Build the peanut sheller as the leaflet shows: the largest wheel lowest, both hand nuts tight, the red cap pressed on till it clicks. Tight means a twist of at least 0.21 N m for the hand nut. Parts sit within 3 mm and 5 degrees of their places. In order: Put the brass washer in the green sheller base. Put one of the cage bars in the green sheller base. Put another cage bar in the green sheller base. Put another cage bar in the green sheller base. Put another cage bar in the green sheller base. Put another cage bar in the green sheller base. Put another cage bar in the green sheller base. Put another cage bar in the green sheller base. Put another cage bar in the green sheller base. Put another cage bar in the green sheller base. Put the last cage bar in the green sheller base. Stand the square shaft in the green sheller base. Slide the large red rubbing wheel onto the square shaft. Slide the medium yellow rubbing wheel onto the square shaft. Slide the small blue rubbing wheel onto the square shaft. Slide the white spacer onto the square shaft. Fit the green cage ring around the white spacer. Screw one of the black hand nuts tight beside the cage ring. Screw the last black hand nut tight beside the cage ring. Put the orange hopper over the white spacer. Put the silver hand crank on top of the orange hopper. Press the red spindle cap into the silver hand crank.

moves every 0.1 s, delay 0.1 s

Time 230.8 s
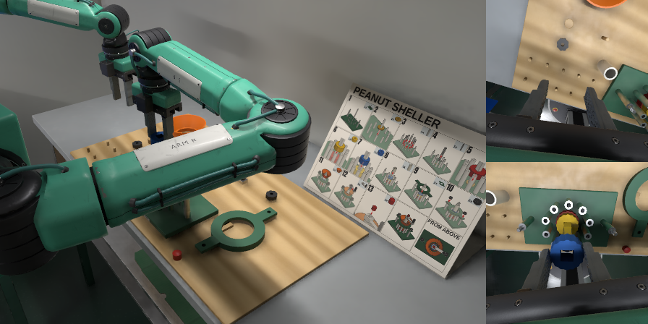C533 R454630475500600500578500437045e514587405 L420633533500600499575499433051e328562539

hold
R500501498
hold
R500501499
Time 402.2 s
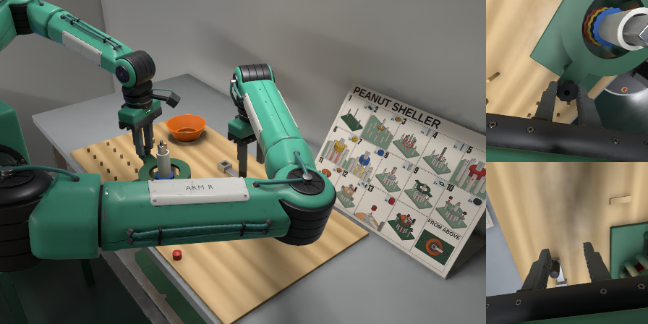C533 R507648475500600500424500435045e521605384 L440649494500600500449500414027e361573538

L499499500500540499500
L499499500501540500500
L499499500501540500500
L499499500500540500500
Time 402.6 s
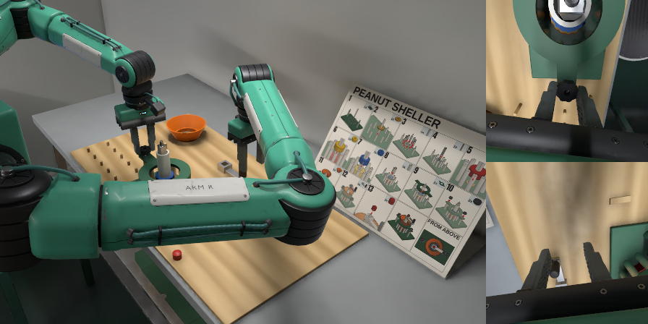C533 R507648475500600500424500435045e521605384 L440649494500600500409500458027e360576539

L499499500500540499500
L499499500500540499500
L499499501500540500500
L499499501500540500500
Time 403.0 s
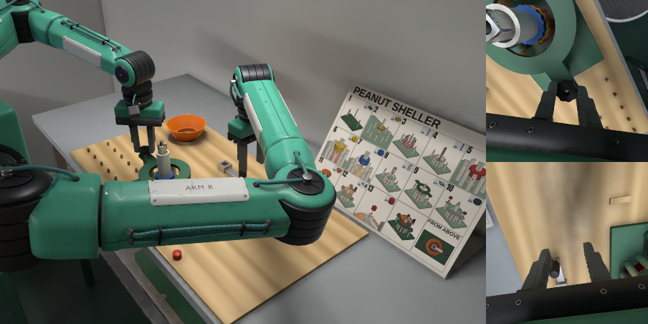C533 R507648475500600500424500435045e521605384 L440649494500600500401500516027e360579540

L499499501500540500500
L499499501500540499500
L499499500500540499500
L499499501501540500500
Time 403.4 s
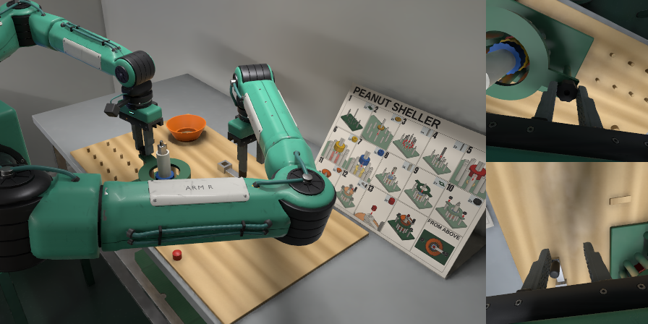C533 R507648475500600500424500435045e521605384 L440649494500600500427500569027e360582540

L499499500500540500500
L499499500500540499500
L499499500500540499500
L499499501500537500500
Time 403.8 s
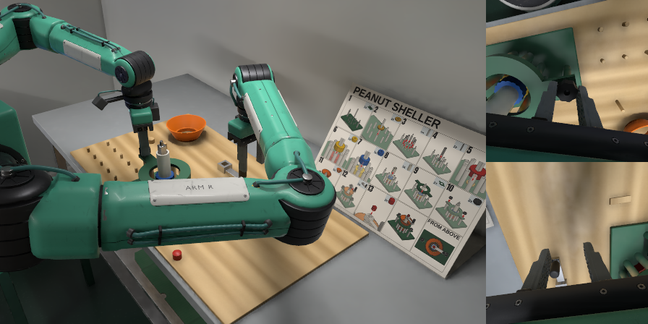C533 R507648475500600500424500435045e521605384 L440649494500600500479500598027e360584540

L499499500500522500500
hold
L499499500500501500500
hold
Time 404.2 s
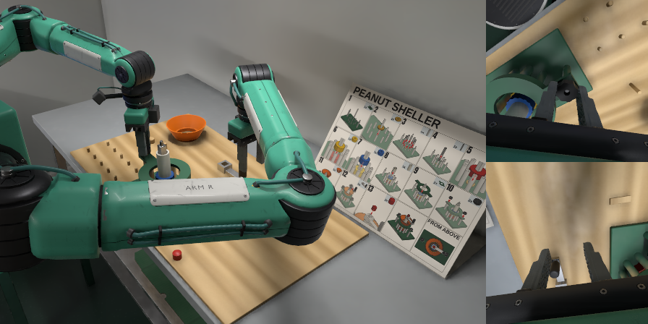C533 R507648475500600500424500435045e521605384 L440649494500600500506500600027e360585541

hold
L499499500500500500515
hold
hold
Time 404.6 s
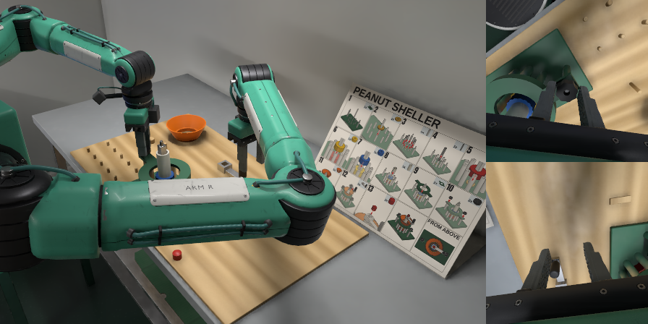C533 R507648475500600500424500435045e521605384 L440649494500600500507500600041e360585541

hold
hold
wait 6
L499499499500497500500
L499499499500486500500
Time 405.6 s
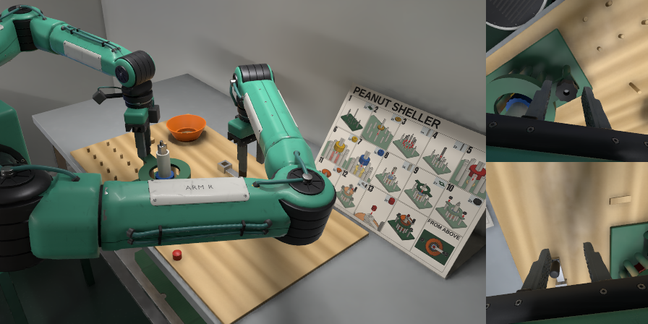C533 R507648475500600500424500435045e521605384 L440649494500600499506501600042e360585541

L499499499500475500500
L499500499500470500500
L499500499500469500500
L499499500500469500500
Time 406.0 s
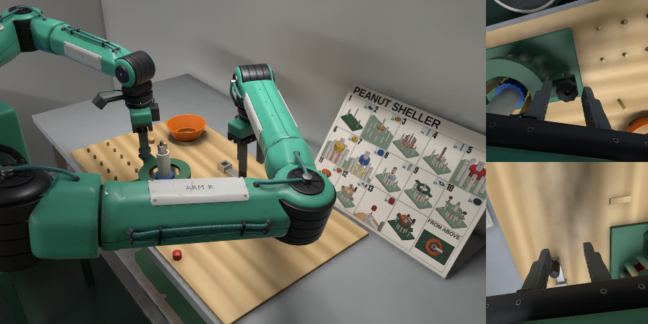C533 R507648475500600500424500435045e521605384 L440649494500600499470501595042e360585540

L499499500500469500500
L499499500500469500500
L499499499500469500500
L499499499501469500500
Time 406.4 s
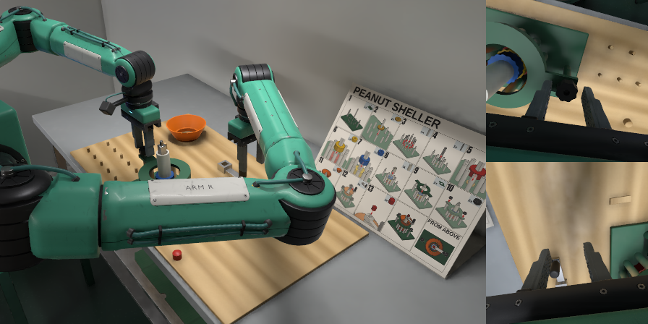C533 R507648475500600500424500435045e521605384 L440649494500600499434501575042e359586541

L499499499501469500500
L500499500500469500500
L499499500500469500500
L499500500500469500500
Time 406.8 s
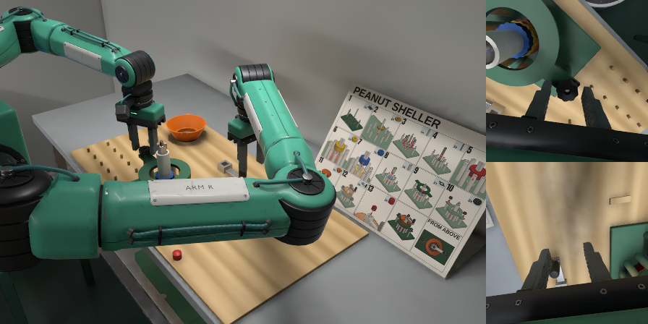C533 R507648475500600500424500435045e521605384 L440649494500600500405500532042e360586541

L499500499500469500500
L499499499500469500500
L498499499500469500500
L498499499500469500500
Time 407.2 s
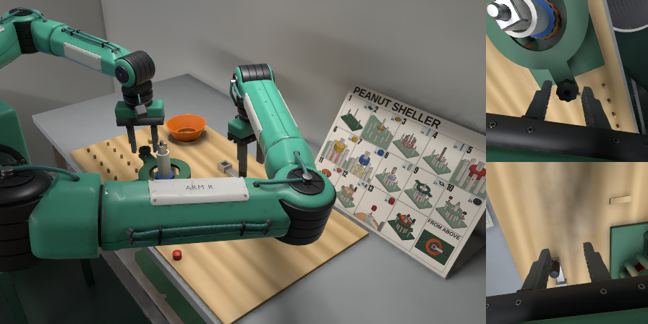C533 R507648475500600500424500435045e521605384 L440649494500600500401500487042e360587541

L499499499500469500500
L500499500500469500500
L500500500500469500500
L499500499500469500500
